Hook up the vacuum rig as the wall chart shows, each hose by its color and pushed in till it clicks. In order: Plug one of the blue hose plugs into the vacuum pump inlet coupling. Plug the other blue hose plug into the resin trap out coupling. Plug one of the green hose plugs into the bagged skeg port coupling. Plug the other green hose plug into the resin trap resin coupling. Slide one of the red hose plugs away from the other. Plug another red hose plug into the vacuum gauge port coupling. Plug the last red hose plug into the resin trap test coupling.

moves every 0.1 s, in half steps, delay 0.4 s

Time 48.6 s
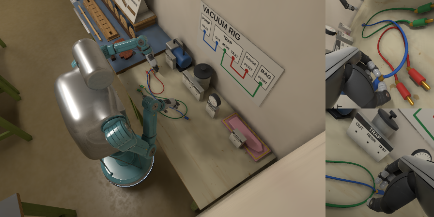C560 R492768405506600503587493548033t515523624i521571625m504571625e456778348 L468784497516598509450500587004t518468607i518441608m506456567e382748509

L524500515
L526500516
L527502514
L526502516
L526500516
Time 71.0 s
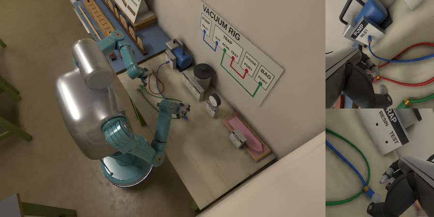C560 R513784403514598484575500566014t517526606i518567607m506543574e467774336 L455778472485598512438500421014t517474607i517432608m506457574e412725511

R504510497
R503512499502498501500
R503512499
R504512497501498503500
R504512497
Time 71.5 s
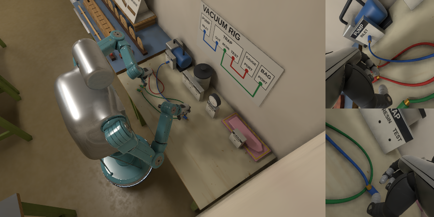C560 R514787403513598486574500567014t517526606i518567607m506543574e466774334 L455778472485598512438500421014t517474607i517432608m506457574e412725511

R504512500
R502510501
R501508503
R499508502
R499510502
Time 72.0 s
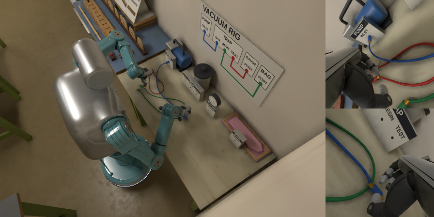C560 R514790402512598487573501568014t517526606i518567607m506543574e465774333 L455778472485598512438500421014t517474607i517432608m506457574e412725511

R498508499
R498508499
R501506498
R501504498
R500502500
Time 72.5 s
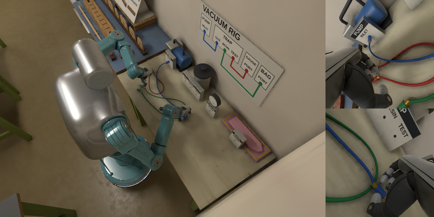C560 R515793403511598487573501568014t517526606i518567607m506543574e465774332 L455778472485598512438500421014t517474607i517432608m506457574e412725511

hold
hold
hold
Rt501504500i500496500
R500498500i500495500
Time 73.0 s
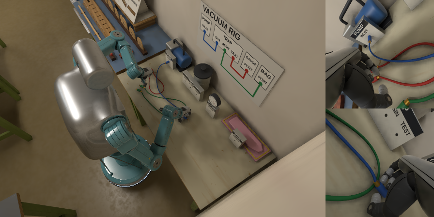C560 R515794403511598487573501568014t517526606i518567607m506543574e464774332 L455778472485598512438500421014t517474607i517432608m506457574e412725511

Rt500504500
Rt500503500i500495500
Ri501495500
Rt500502500i500495500
Rt500499500i500499500
Rt500501499i500499499m500500499
Rt501502498i501498498m500500497
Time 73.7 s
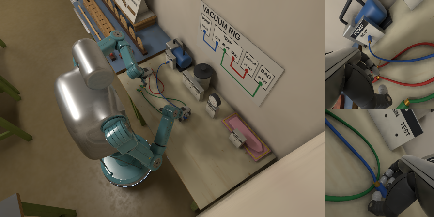C560 R515794403511598487573501568007t517531606i518562608m506543574e464774332 L455778472485598512438500421014t517474607i517432608m506457574e412725511

hold
Rt500503499i500496499m500500497
R501496498i500496499m500500497
R501492498m500500497
R500488500m500500497
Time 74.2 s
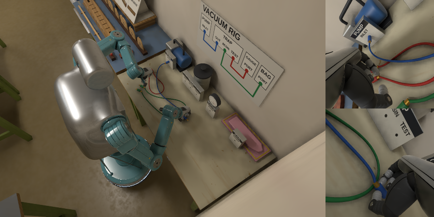C560 R515794403511598487573501568005t518532606i518559608m506544573e464774332 L455778472485598512438500421014t517474607i517432608m506457574e412725511

R500484500
R500482500m500500497
R502480501
R500480500
R500482500
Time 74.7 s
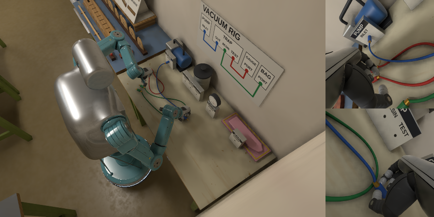C560 R515792402512598487573500568003t518533606i518559608m506544568e465774332 L455778472485598512438500421014t517474607i517432608m506457574e412725511

R500482500
R500482500
hold
R500496500
hold
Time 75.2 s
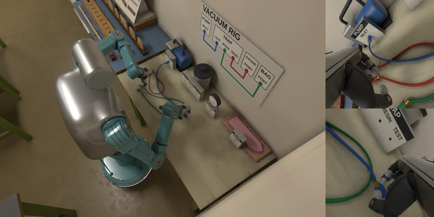C560 R515788402512598487573500568003t518533606i518559608m506544565e467774333 L455778472485598512438500421014t517474607i517432608m506457574e412725511

hold
R500498504500494500500
R497496510500490500500
R495496513500486500500
R494494515501484498500
R496494516501484498500
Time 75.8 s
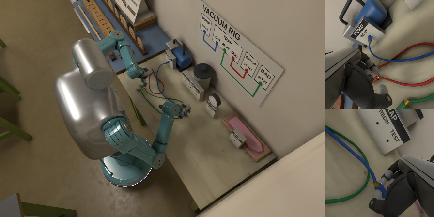C560 R515785402511598487573501568003t518533606i518559608m506544565e468773334 L455778472485598512438500421014t517474607i517432608m506457574e412725511

R495492518500482500500
R494492520498480499500
R496494520498478499500
R495494522501478498500
R494494524501476498500
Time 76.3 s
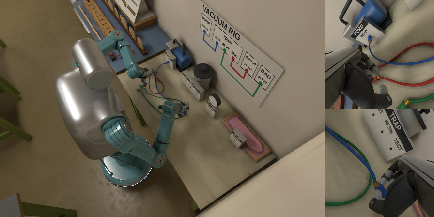C560 R514784406514598489564500577003t518533606i518559608m506544565e469772335 L455778472485598512438500421014t517474607i517432608m506457574e412725511

R494494524501476498500
R496496525498476499500
R496498525498474499500
R497498528501474498500
R496500529501474498500
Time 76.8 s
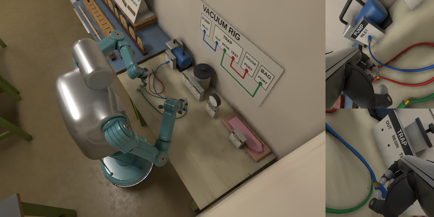C560 R512782412517598491547500588003t518533606i518559608m506544565e473771336 L455778472485598512438500421014t517474607i517432608m506457574e412725511

R495498531501474498500
R497500528500474500500
R498500526501474498500
R498500526501474498500
R497500528501474498500
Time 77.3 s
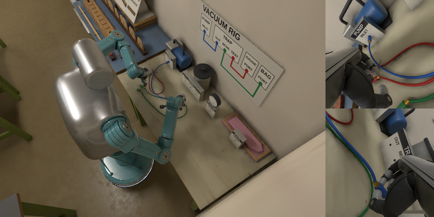C560 R511781419520598495526500597003t518533606i518559608m506544565e477768339 L455778472485598512438500421014t517474607i517432608m506457574e412725511

R498500526501476498500
R498500526501476498500
R499502524498478499500
R501502523501478498500
R502504522501480498500
